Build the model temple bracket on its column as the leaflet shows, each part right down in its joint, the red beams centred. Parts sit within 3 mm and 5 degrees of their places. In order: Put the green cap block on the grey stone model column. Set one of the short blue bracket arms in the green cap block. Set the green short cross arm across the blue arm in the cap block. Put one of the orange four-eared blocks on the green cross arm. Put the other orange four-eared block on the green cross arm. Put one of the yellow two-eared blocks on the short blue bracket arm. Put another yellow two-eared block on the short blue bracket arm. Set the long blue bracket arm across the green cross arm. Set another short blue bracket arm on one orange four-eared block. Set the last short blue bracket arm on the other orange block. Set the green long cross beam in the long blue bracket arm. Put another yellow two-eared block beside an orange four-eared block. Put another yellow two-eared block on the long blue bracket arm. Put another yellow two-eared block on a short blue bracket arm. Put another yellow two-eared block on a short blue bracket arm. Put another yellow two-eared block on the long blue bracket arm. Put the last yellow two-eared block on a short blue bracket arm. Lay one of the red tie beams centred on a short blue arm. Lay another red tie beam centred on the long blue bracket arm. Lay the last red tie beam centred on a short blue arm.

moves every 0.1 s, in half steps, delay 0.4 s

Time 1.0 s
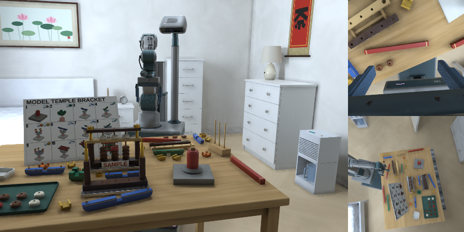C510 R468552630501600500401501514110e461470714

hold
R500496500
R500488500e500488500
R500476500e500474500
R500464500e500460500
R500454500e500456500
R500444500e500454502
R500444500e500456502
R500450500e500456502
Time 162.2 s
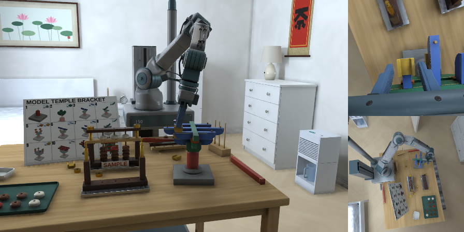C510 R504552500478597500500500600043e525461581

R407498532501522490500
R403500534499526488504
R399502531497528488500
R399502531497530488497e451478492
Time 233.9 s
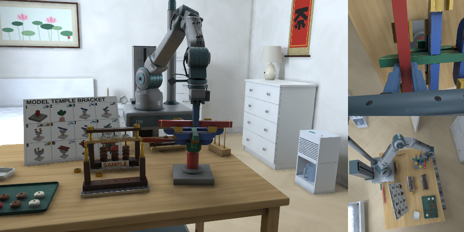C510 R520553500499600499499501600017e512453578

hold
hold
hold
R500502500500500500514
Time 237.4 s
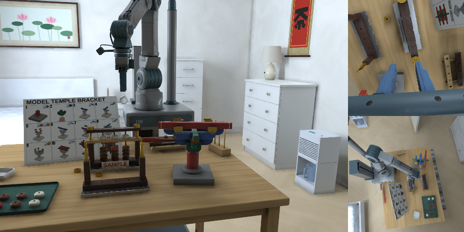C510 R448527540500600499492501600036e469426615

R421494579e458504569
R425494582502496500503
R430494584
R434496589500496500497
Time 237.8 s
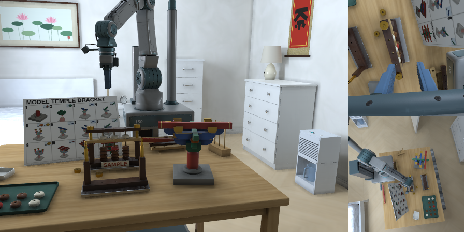C510 R430526554500600499489501599037e461425625

R438498591500496500500
R440498593e484518573
R442498593502496500500e488520571
R442496595e492522568
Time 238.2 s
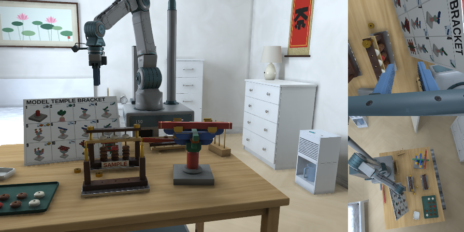C510 R415525571500600499486501599040e454427640

R442496595502496502500e499520560
R444498593e501520554
R444500593502496500504e500520550
R444506593500496500500e496522546
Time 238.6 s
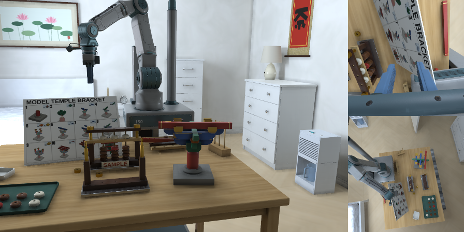C510 R403524590501600499484501599037e450430655

R450520594e494522544
R458538589502498500500e496516528
R474562574502496500500e494502501
R489582557e491496487
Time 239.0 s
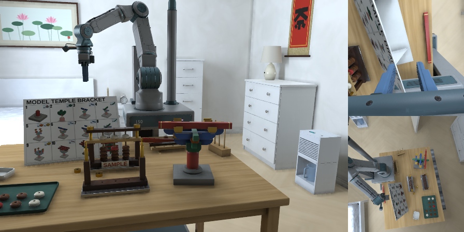C510 R391524610500600499481501598038e450435667

R507596539
R516604523500496502503e468506493
R523608512500496502503e457508490
R527608508502496500495e447508481
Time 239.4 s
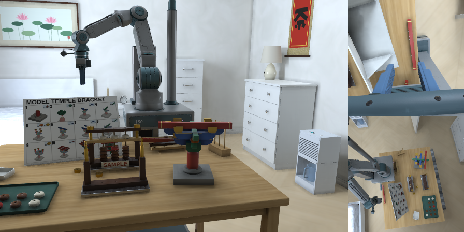C510 R383531628501600499479501598041e449438673

R530606507e438512477
R526606506500498500500e428516474
R522604504e420524473
R520600502e416536479
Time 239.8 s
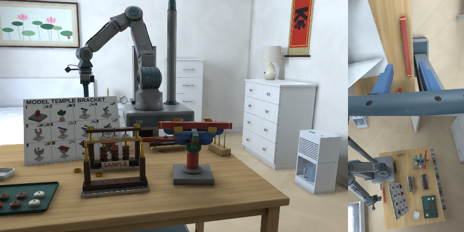C510 R385552634500600499477501597044e442439672

R516590501e420544491
R512580501500498500500e427554508
R508568501e440556523
R506558503e453558530
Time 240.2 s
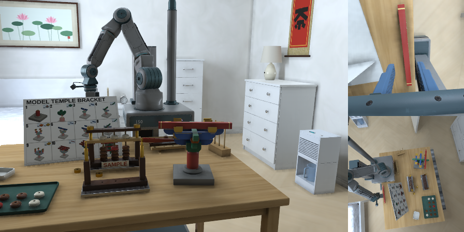C510 R391574635501600499475501597039e428443668

R502544502502500502500e466546523
R502532502
R500518500
hold
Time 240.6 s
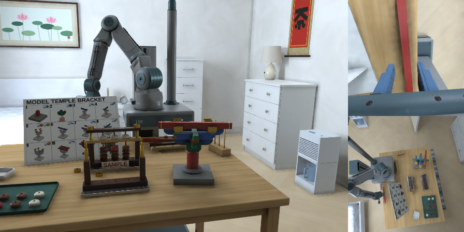C510 R393591635501600499474501597039e412454669

hold
hold
R500508500500500500503
R500516500500500500497
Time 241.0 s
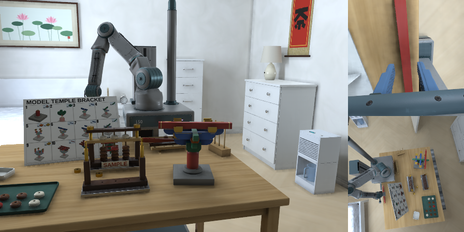C510 R394599635500600500474500597039e407461673

R500524500
R498526500500500502500
R500524498
R500522498
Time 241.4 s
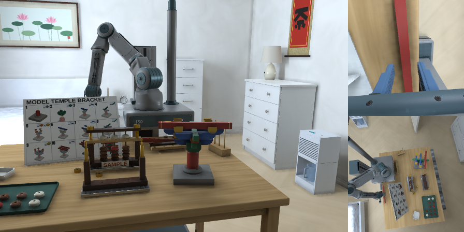C510 R394599635500600500474500597042e406462673

R500518500
R500514500e490514501
R500508500
hold
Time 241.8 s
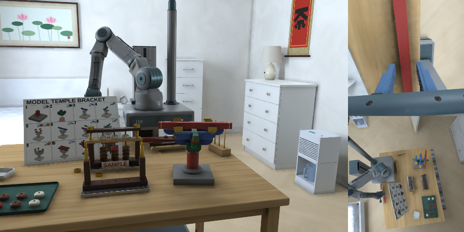C510 R394604635500600500474500597036e403468675

hold
hold
R500500500500500500493
hold
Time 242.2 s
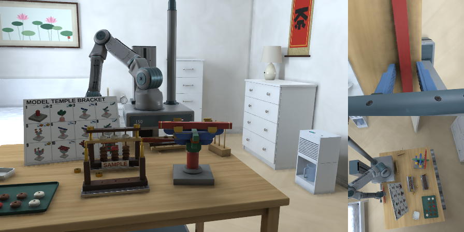C510 R394607635500600500474500597036e401471676

R500500500500500500493
R502500500500500500493
R502500500500500500493
R500500500500500500493
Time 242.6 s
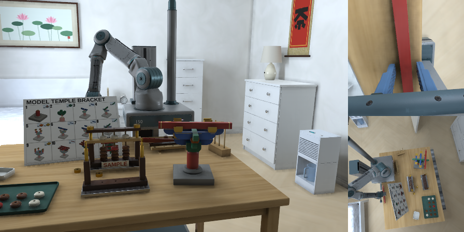C510 R394607635500600500474500597032e401471676

R500500500500500500493
hold
R500500500500500500493
hold
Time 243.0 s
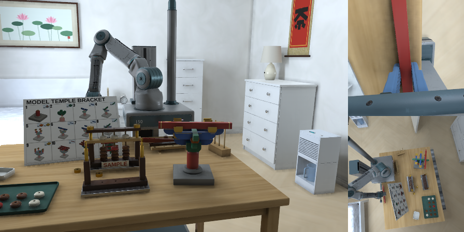C510 R394607635500600500474500597018e401471676

hold
R498486500
R496472500
R496458498e529458490
R496448498e535448485
R494436499e545430470
R492426497e554420458
